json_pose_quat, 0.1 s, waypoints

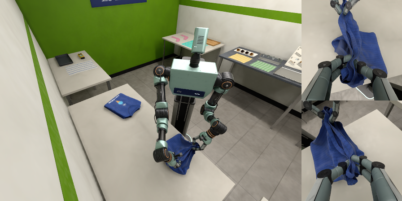R 550 -14 968, -35 46 -82, 89 43 -14, 0, tips 0 -7 143, 12 7 145, -12 7 145. L 418 95 970, 25 -51 -82, -78 -61 14, 0, tips 0 7 143, 12 -8 145, -12 -10 145. Base. Camera 1004 -87 1895, -73 -18 -67, -23 97 0
{"right": {"position": [0.550, -0.014, 0.968], "rotation": [0.283, -0.526, -0.796, -0.099], "gripper": 0.000, "thumb": [0.000, -0.007, 0.143], "index": [0.012, 0.007, 0.145], "middle": [-0.012, 0.007, 0.145]}, "left": {"position": [0.418, 0.095, 0.970], "rotation": [0.189, 0.867, -0.397, 0.233], "gripper": 0.000, "thumb": [0.000, 0.007, 0.143], "index": [0.012, -0.008, 0.145], "middle": [-0.012, -0.010, 0.145]}, "base": [0.000, 0.000, 0.000]}

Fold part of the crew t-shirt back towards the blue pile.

{"right": {"position": [0.549, -0.014, 0.971], "rotation": [0.283, -0.525, -0.796, -0.103], "thumb": [0.000, 0.002, 0.139], "index": [0.012, -0.001, 0.142], "middle": [-0.012, 0.000, 0.142]}, "left": {"position": [0.418, 0.095, 0.973], "rotation": [0.184, 0.867, -0.399, 0.236], "thumb": [0.000, 0.000, 0.140], "index": [0.012, -0.002, 0.142], "middle": [-0.012, -0.002, 0.142]}, "base": [0.000, -0.001, 0.000]}
